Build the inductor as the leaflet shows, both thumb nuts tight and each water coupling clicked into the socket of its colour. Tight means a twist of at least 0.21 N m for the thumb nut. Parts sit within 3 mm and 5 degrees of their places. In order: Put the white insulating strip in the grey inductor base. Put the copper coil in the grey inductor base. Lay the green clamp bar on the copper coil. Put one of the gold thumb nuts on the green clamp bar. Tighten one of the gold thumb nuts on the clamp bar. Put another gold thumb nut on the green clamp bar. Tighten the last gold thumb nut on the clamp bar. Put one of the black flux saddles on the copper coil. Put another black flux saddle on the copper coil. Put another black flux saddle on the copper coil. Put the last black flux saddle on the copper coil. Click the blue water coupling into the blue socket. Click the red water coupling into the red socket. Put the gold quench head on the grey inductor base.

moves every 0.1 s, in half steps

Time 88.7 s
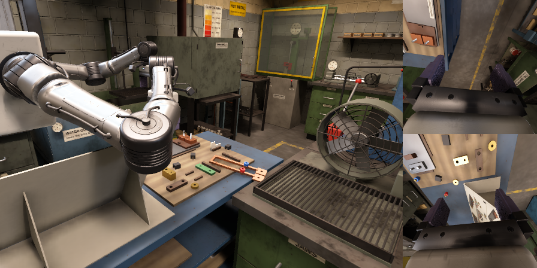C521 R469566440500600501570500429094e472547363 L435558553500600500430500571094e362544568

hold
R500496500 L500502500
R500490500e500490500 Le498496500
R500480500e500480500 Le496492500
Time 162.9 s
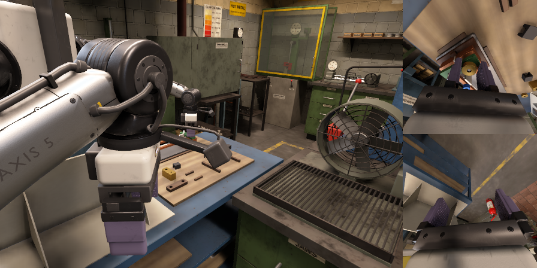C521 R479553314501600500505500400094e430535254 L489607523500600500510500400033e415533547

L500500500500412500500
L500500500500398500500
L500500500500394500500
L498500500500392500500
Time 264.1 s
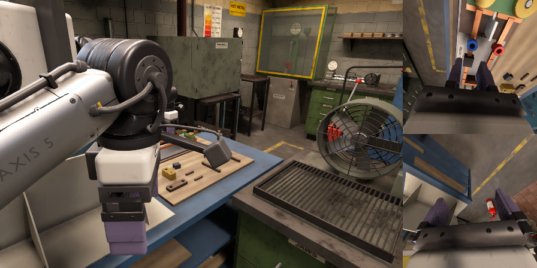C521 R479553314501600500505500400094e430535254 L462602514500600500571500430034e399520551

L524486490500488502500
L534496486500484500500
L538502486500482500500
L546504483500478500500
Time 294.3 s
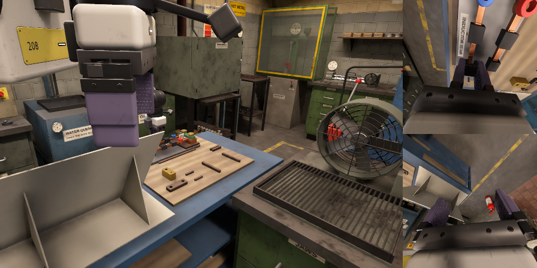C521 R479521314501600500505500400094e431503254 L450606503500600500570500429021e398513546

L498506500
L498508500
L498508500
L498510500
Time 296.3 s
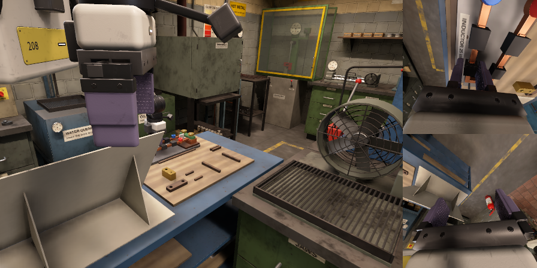C521 R479521314501600500505500400094e431503254 L450612503500600500570500429032e398517544

L500500500
hold
hold
hold
L500496500
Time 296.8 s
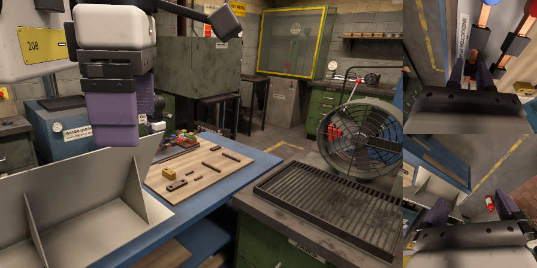C521 R479521314501600500505500400094e431503254 L450611503500600500570500429029e398517544

L500490500
L500478500
L500470500500500500506
L496466496
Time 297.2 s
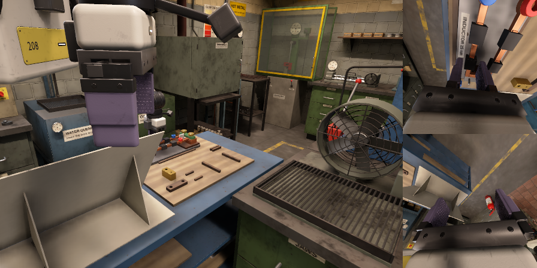C521 R479521314501600500505500400094e431503254 L450606503500600500570500429029e398514546

L488466492
L476476484
L466486476
L456494465
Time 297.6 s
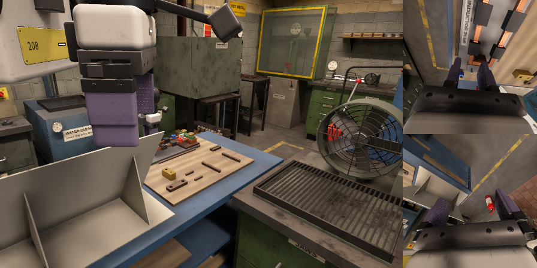C521 R479521314501600500505500400094e431503254 L444601499500600500570500429035e397510547

L448496459
L442496457
L438496457
L444502461
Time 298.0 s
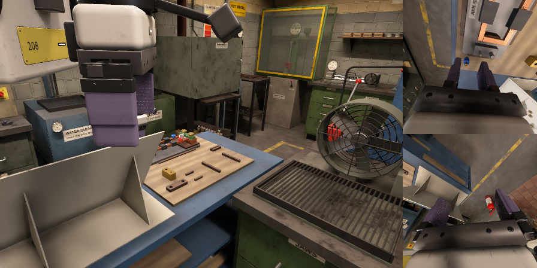C521 R479521314501600500505500400094e431503254 L431601490500600500570500429035e394510547

L452508467
L466522476
L476534482
L488538488
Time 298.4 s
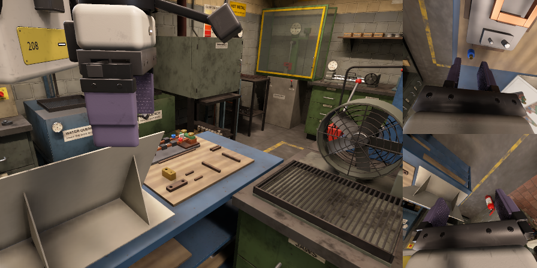C521 R479521314501600500505500400094e431503254 L425606485500600500570500429035e391515545

L496536494
L500534500500502500500
L502532502
L502532500
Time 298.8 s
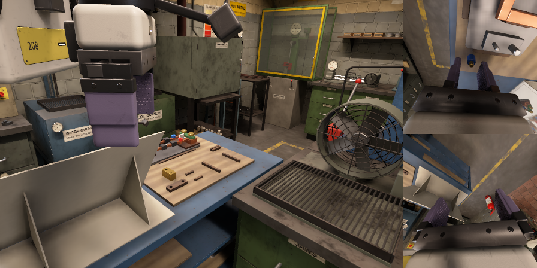C521 R479521314501600500505500400094e431503254 L425614484500600500570500428035e391521543

L502528500
L500522500
L500516500
hold
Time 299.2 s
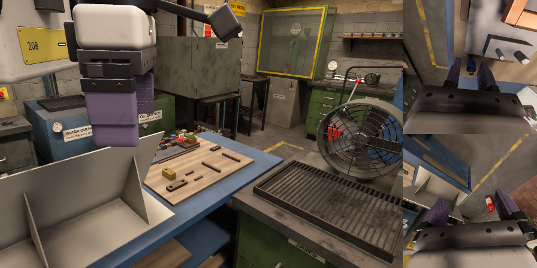C521 R479521314501600500505500400094e431503254 L425618484500600500570500428035e390524541

hold
hold
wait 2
L502502498500500500491
L504504498
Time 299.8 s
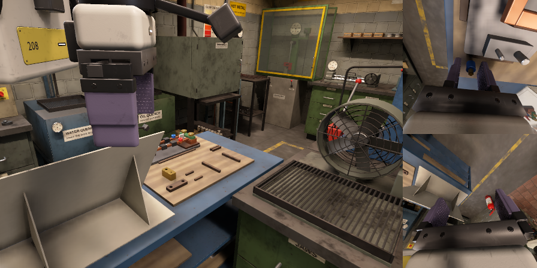C521 R479521314501600500505500400094e431503254 L425618484500600500570500428035e390524541

hold
hold
hold
L500500500500500500471
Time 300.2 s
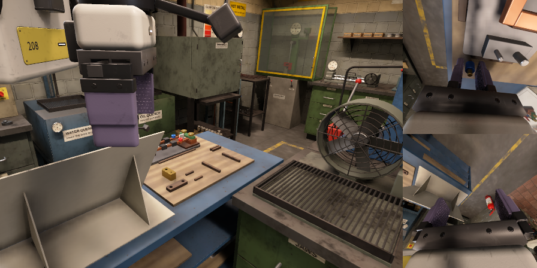C521 R479521314501600500505500400094e431503254 L425619484500600500570500428022e390525541

hold
hold
hold
hold
L500494498
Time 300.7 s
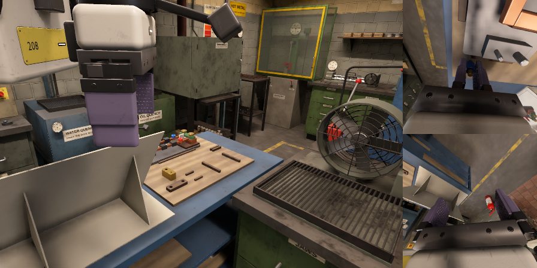C521 R479521314501600500505500400094e431503254 L425619484500600500570500428017e390525541

L500488498
L500478500
L500468500
L500456500
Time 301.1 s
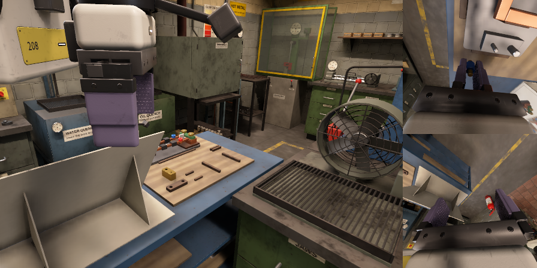C521 R479521314501600500505500400094e431503254 L425613484500600500570500428017e391522542

L500448500
L502442502
L506440504
L512448510
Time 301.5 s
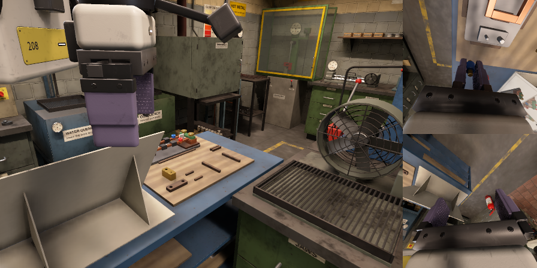C521 R479521314501600500505500400094e431503254 L426600484500600500570500428017e392514546

L522460520
L534476532
L544490541
L555500547
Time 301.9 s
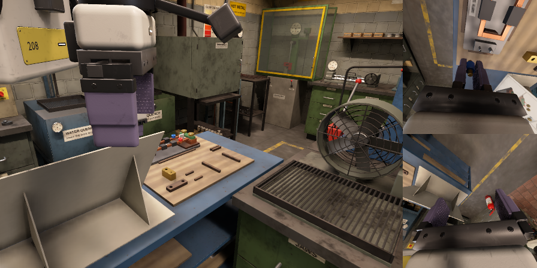C521 R479521314501600500505500400094e431503254 L434596492499600499570500428017e395506548

L565502553
L569500557
L571496559
L571494561
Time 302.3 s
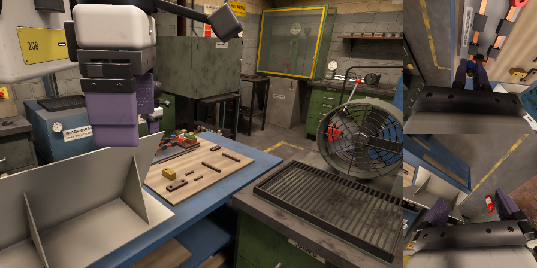C521 R479521314501600500505500400094e431503254 L449596504499600499570500428017e398504549

L569492561
L563496555
L555498549
L544500539
